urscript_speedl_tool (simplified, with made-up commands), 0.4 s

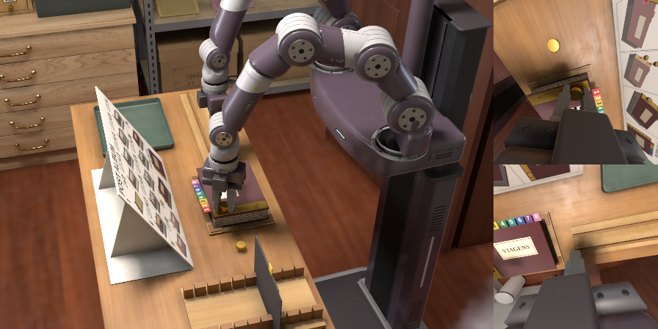R -63 1152 1576, 0 100 0, -27 0 96, 0. L -35 1196 1323, 1 100 0, -97 1 23, 23. Base. Camera 2129, 1 63 78, 100 -2 0

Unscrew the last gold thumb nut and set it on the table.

right: speedl(in_tool([0.000, 0.000, 0.000, 0.00, 0.00, 0.00]), a=5)
right: rq_move(254)
left: speedl(in_tool([0.000, 0.001, -0.001, -0.01, 0.01, -2.09]), a=5)
left: rq_move(213)
set_base([0.000, 0.000, 0.000])
